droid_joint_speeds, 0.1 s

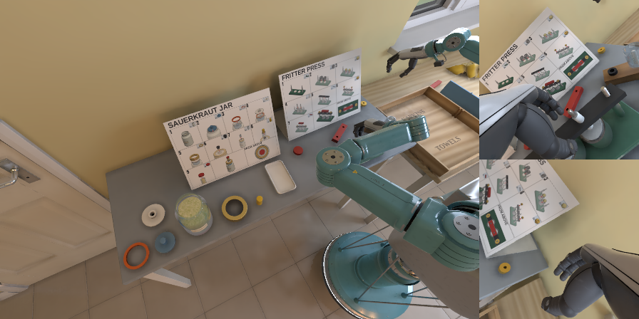R joints 90 48 -76 66 85 -55 -11, 669 -343 169, 9 -3 -100, 90 43 7, 42, tips 15 18 125, 21 76 126, 4 76 125. L joints 81 18 -83 119 37 -101 90, 450 12 118, 4 0 -100, -100 2 -4, 48, tips 15 -15 124, 21 -78 125, 4 -79 125. Torso joints 295. Base. Camera 157 680 846, 50 -21 -84, -43 -90 -4

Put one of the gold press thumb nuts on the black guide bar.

[-0.20, -0.26, -0.23, 0.11, -0.49, 0.26, 0.88, 0.48, 0.000, 0.000, 0.000, 0.000, 0.000, 0.000, 0.000, 0.000, 0.000, 0.38, -0.54, -0.09, -0.37, 0.33, -0.08, 0.25, 0.48, 0.000, 0.000, 0.000, 0.000, 0.000, 0.000, 0.000, 0.000, 0.000, 0.012, 0.000, 0.000, 0.00]
